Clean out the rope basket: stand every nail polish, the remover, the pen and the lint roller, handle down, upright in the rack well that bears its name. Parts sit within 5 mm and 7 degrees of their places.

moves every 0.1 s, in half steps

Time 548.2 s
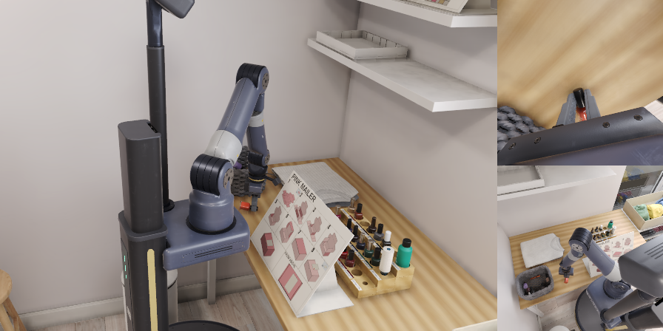C526 R518758678497600500489500401023e510617656

R499498498
hold
hold
hold
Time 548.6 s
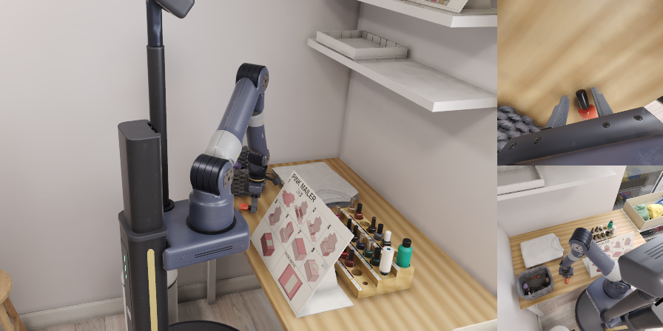C526 R518757678497600500489500401044e510617656

R499496498
R501492498
R501484498
R501474498
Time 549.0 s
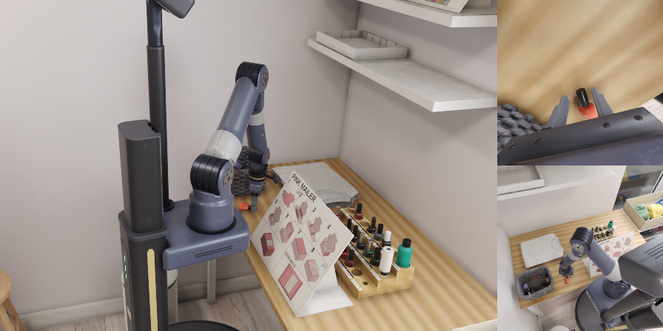C526 R518755678497600500489500401044e510616655

R499468498501502502500
R501466498501506502500
R501472496499512502500
R502480493495520504500
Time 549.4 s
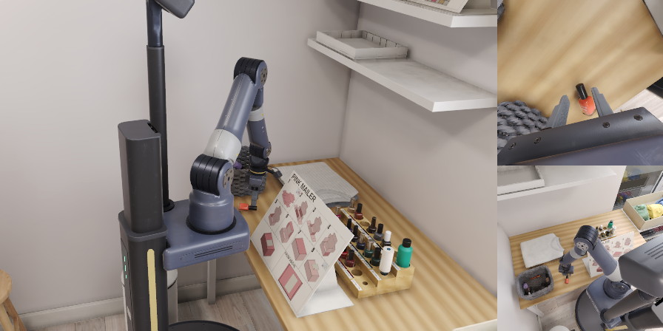C526 R519749678496600500484499401044e508611651

R503488495493526506503
R503496495493530506500
R504500493493534506495
R504500493491536507500
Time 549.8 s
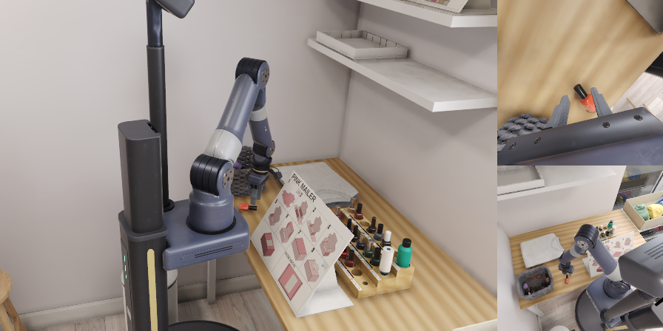C526 R519748676490599496460492409042e510611650

R503500495491536507500
R501500496491534507500
R502498493491534507500
R502498493491534507500
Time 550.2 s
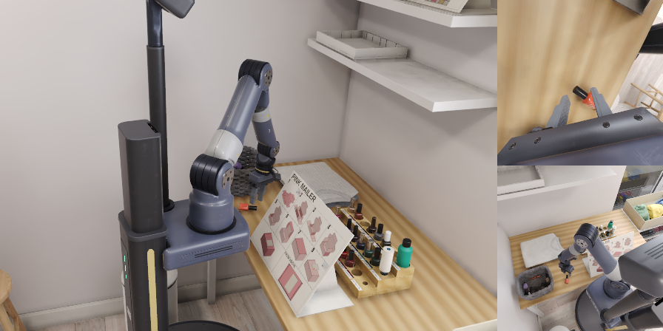C526 R520748676485599493440485421042e512613650

R501498496491534507503
R501498496491534507500
R501496496490536507497
R501496496490534507500
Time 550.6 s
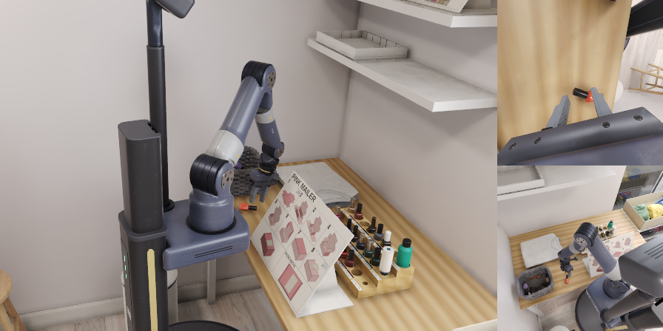C526 R520748675476597491421475444042e515614650

R501498496490534507500
R501498496490534507500
R499496498490534507500
R499496498488534508500
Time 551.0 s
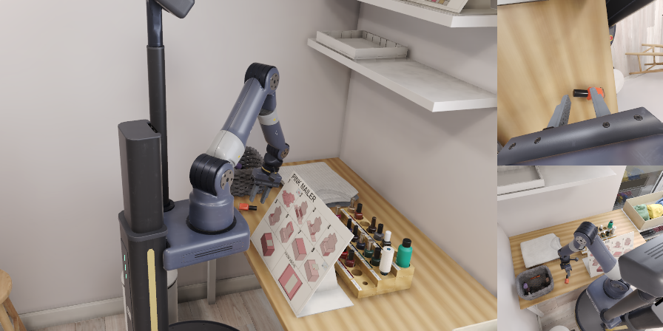C526 R520747675469594490411467469039e518615650

R499498498488534508500
R499498498488534508503
R499498496488532508497
R499498498486532508500
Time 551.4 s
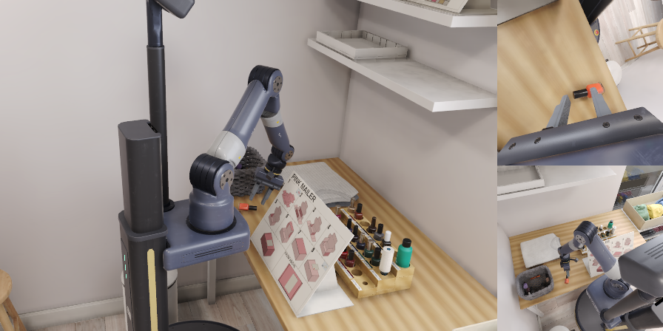C526 R520747675461591489408460496037e521617650

R499498498486534508500
R499498498486534508500
R498498499486532508500
R498498501486530508500
